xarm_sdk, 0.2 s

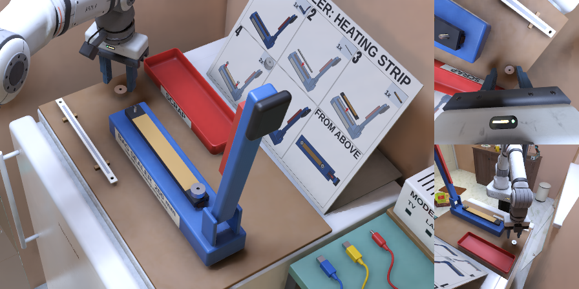R 652 295 64, 0 0 -100, -43 90 0, 42. Base. Camera 73 -575 1077, 46 46 -76, 75 -66 6
arm.set_servo_cartesian([652.4, 294.9, 64.1, -179.9, 0.0, -154.2])
arm.set_gripper_position(327)
base.move(0.0, 0.0, 0.0)

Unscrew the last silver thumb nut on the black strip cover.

arm.set_servo_cartesian([652.3, 295.9, 77.8, -179.9, 0.0, -154.2])
base.move(-0.2, 0.0, 0.0)
